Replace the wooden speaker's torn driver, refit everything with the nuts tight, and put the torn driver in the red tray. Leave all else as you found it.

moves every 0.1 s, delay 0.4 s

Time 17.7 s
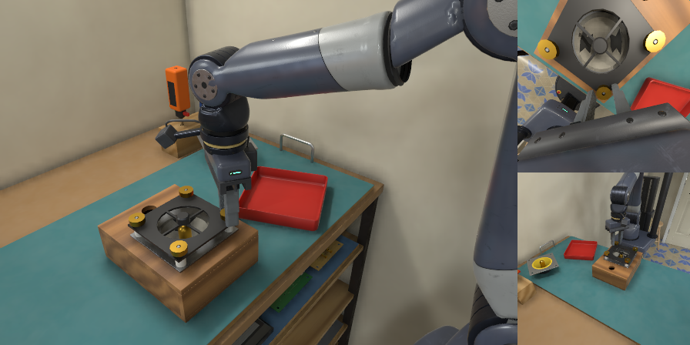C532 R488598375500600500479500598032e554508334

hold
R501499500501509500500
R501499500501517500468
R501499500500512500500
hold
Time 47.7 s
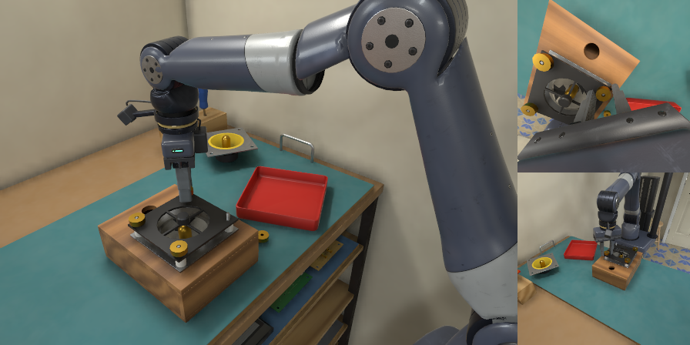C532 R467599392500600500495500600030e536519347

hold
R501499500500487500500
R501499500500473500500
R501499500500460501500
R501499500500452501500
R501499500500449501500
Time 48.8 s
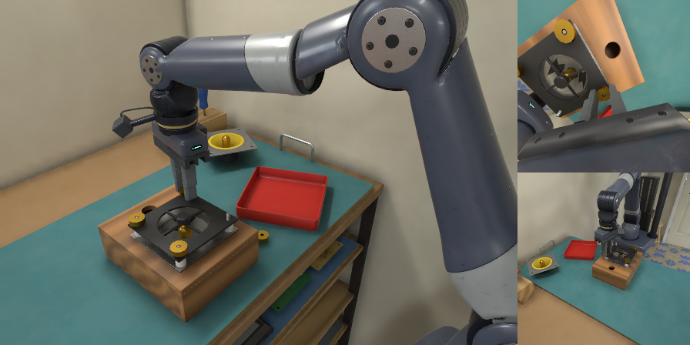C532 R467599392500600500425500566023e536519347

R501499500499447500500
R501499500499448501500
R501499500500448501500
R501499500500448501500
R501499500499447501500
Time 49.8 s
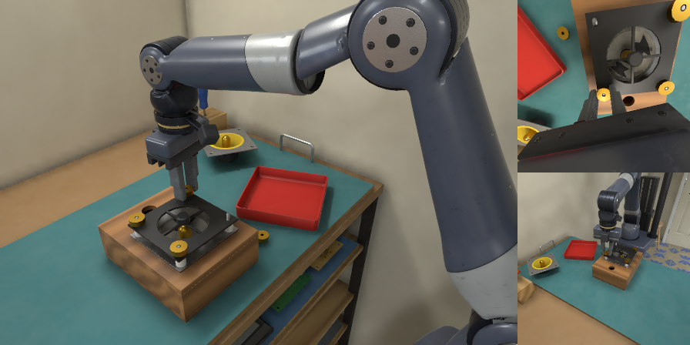C532 R468599392500600500468500405023e536519347

R501499500499448500500
R501499500499447500500
R501499500499447500500
R501499500499448500500
R501499500499448500500
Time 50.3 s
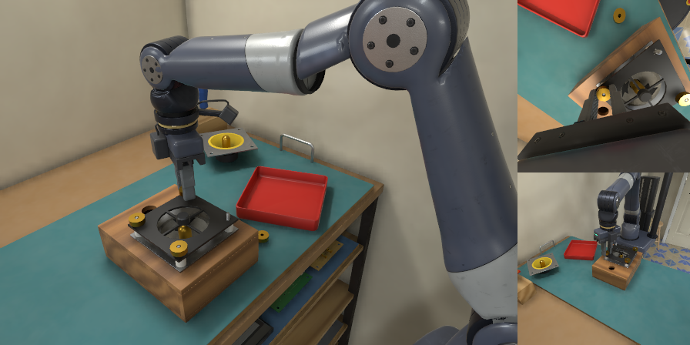C532 R468599392500600500560500420023e536519347

R501499500500448501500
R501499500500448501500
R501499500500449500500
R501499500499461500500
R501499500499473500514
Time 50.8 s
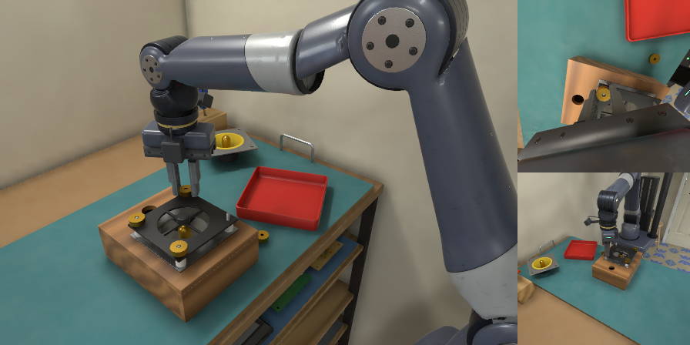C532 R468599392500600500599500515023e536519347

R501499500500486501509
hold
hold
R502500499499502500500
R501499499500513500500
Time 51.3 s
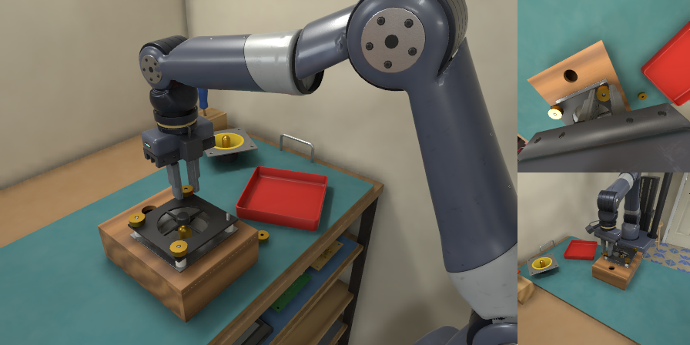C532 R467599392500600500571500570030e536519347

R501499500500526499500
R501499500500538500500
R501500500500547500500
R501499500500551500500
R501499500500553500500
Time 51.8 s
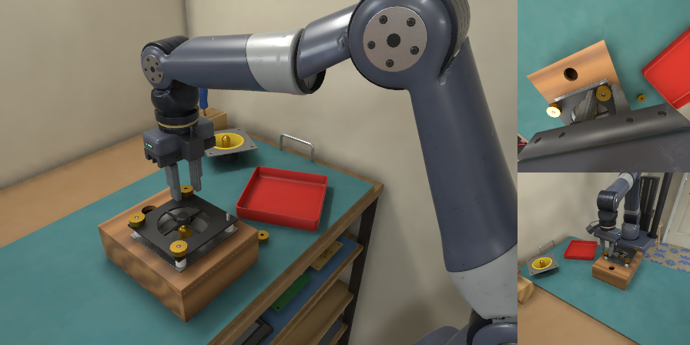C532 R467598392500600500579500561032e536519347

R501499500500553500500
R501499499500552500500
R501500500500553499500
R502499500500553499500
R501499500500553500500
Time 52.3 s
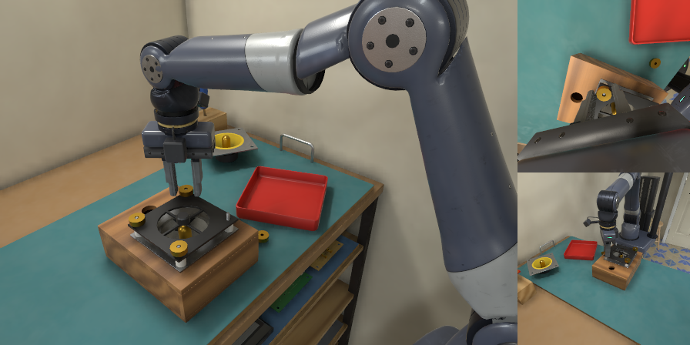C532 R467598392500600500594500467032e536519347

R501499500500552500500
R501500500500551500500
R501500500500552500500
R501499499500552500500
R501499499500553500500
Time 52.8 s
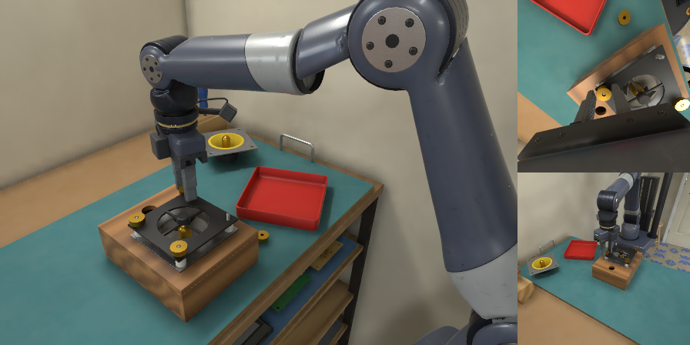C532 R467598392500600500534500406032e536519347

R501499500500553499500
R502499500500552499500
R501499500500552500500
R501499500501552500500
R501499500500553500500
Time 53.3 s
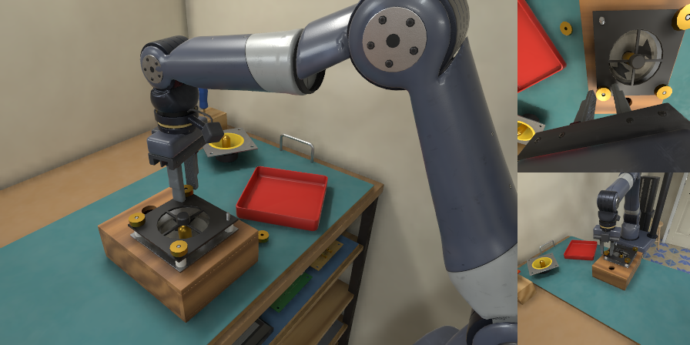C532 R467599392500600500441500419032e536519347

R501499500500553500500
R501499500500552500500
R501500500500552500500
R501500500501552500500
R501499500501551500500
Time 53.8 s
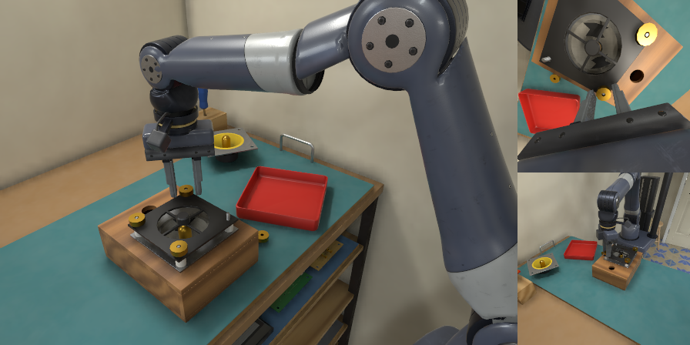C532 R467598392500600500400500505032e536519347

R501499499500539500500
R502499499500527500500
R502499500500514500500
R501499500
hold
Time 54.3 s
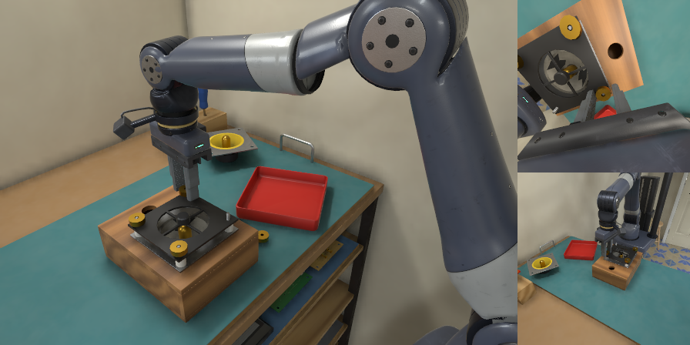C532 R467598392500600500445500584032e536519347

hold
R501499500500500500468
hold
hold
hold
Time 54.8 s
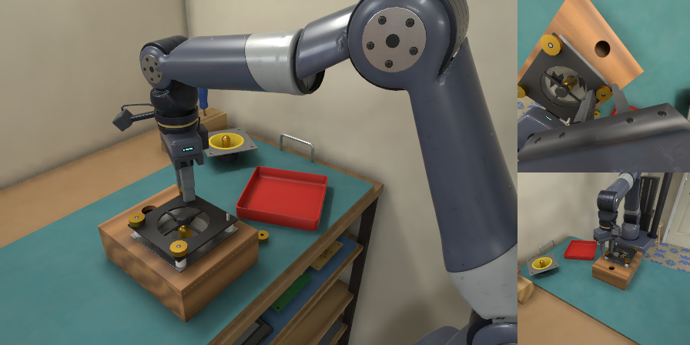C532 R468599392500600500461500592032e536519347

hold
hold
R501499500500487500500
R501499500500473501500
R501499500500461501500
R501499500500452500500
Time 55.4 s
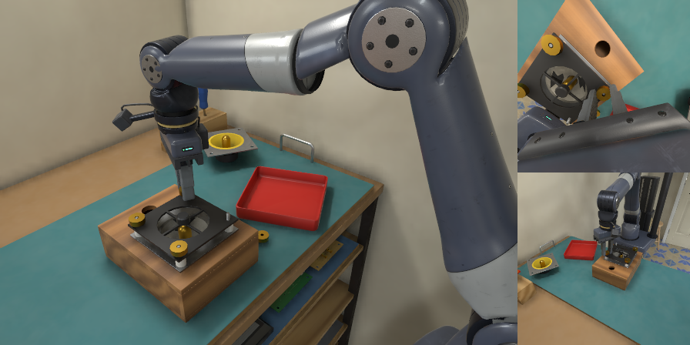C532 R468598392500600500461500592025e536519347

R501499500500449500500
R501499500500448501500
R501499500500448501500
R501499500500447500500
R501499500500448500500
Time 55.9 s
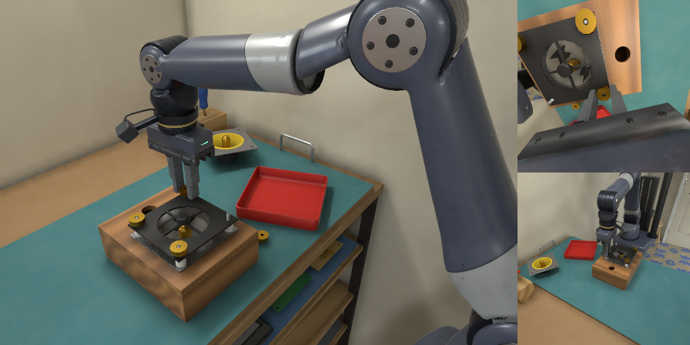C532 R468598392500600500409500542025e536519347

R501498500500448501500
R501498500499449501500
R501498500499447500500
R501498500500447500500
R501498500500448501500
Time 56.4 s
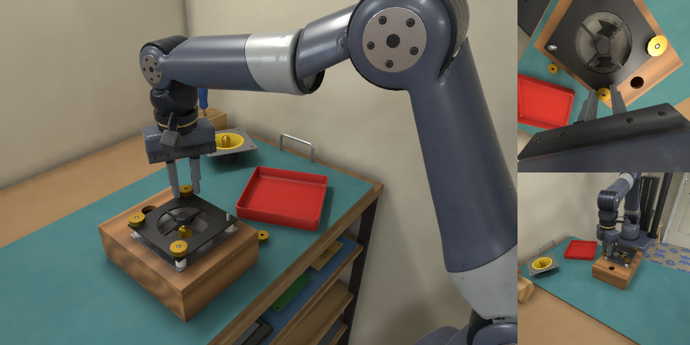C532 R468598392500600500414500449025e536519346

R501498500500448501500
R501498500499448501500
R501498500499448500500
R501498500500447500500
R501498500500447501500
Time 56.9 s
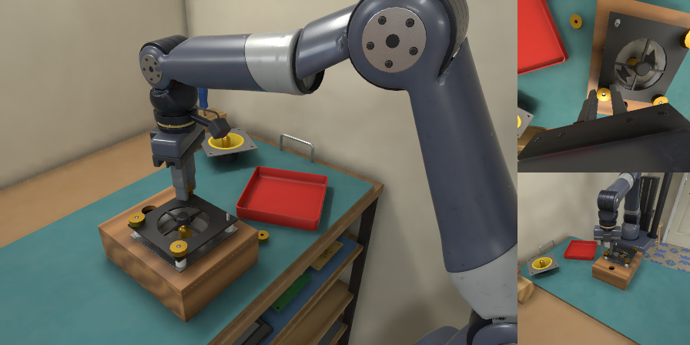C532 R468598392500600500495500400025e536519347

R501498500499448501500
R501497500499448500500
R501497500500448500500
R501497500500448501500
R501497500500448501500
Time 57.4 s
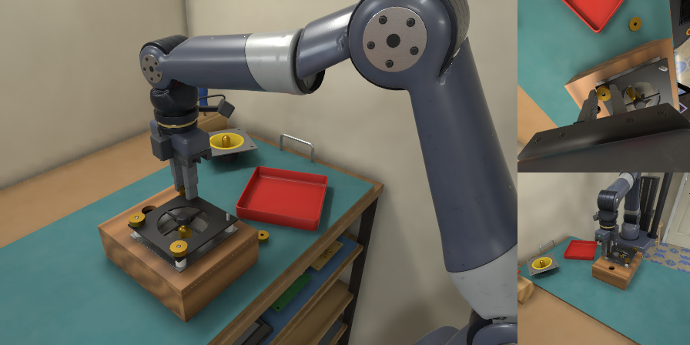C532 R468598392500600500586500448025e536519347

R501497500500447501500
R501497500500450501500
R501498500500461500500
R501500500500474500500
R501500499500486500500
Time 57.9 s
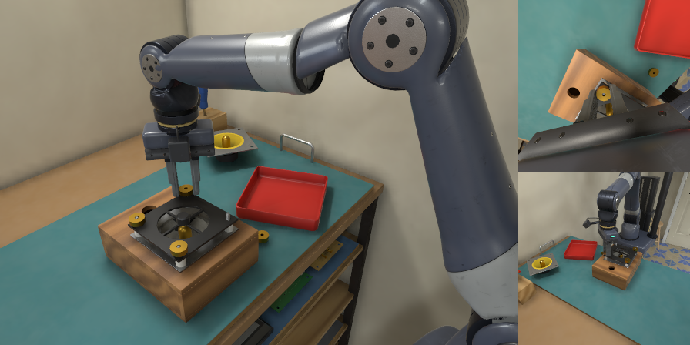C532 R467598392500600500594500533025e536519347

hold
hold
hold
R502484502500508500500
R504471507500517500500
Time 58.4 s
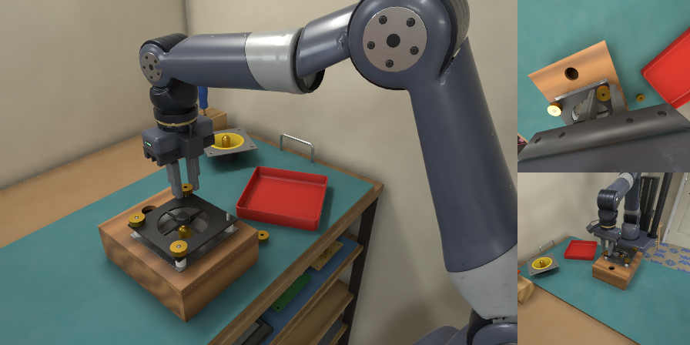C532 R467598392500600500571500570025e536519347

R510475524500520500500
R516491541500519500500
R518509548500519500500
R516524543500519500500
R512539531500519500500
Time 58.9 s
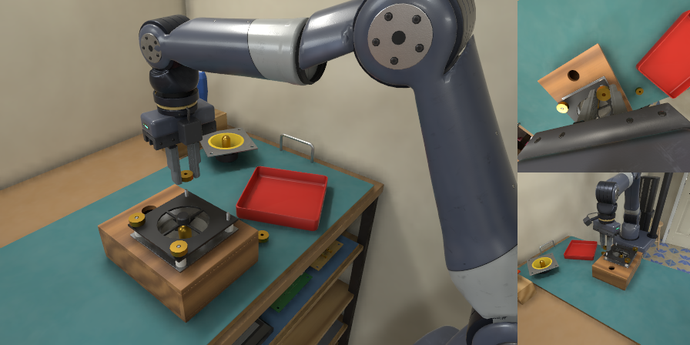C532 R469589397500600500584500555025e537519348

R508548520501520500500
R505553510501520500500
R503551505500519500500
R502538501500519500500
R501525500501518500500
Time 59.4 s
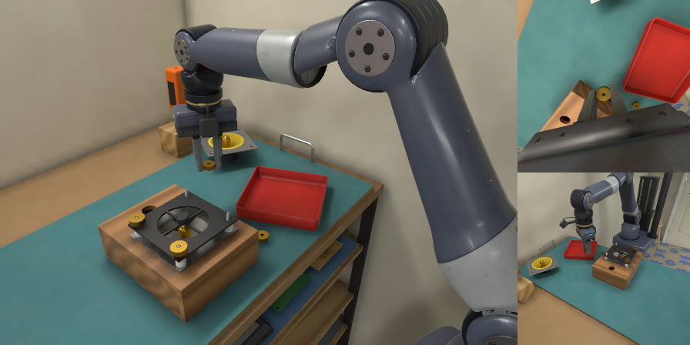C532 R476605416500600500598500521025e535525359

R501511499501511500500
R501504499500504500515
hold
hold
hold
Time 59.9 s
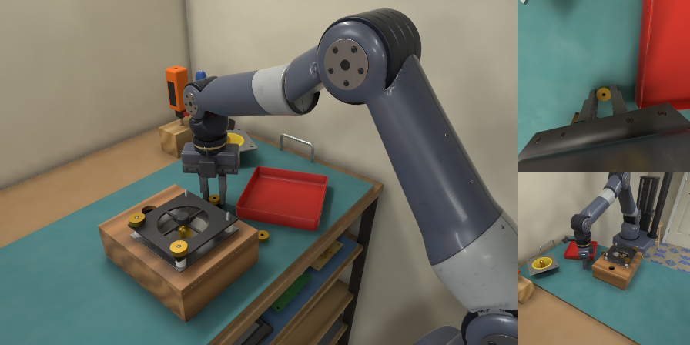C532 R477623418500600500599500490025e532530363

hold
hold
R501484499500508500500
R501468499500516500500
R500456497500519500500
R498453495500520500500
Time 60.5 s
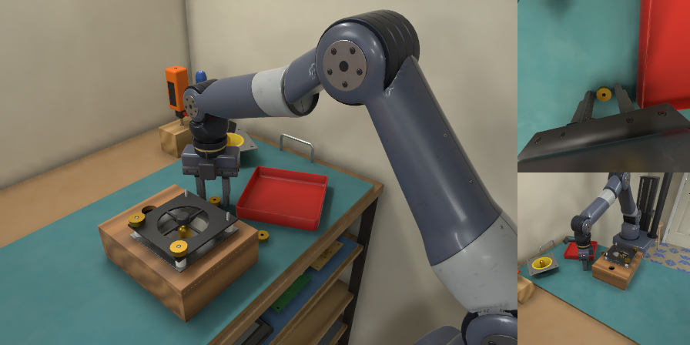C532 R477623418500600500599500488040e532530364

R495452489500520500500
R491454483500519500500
R486463473500519500500
R481473464500520500500
R478487459500519500500
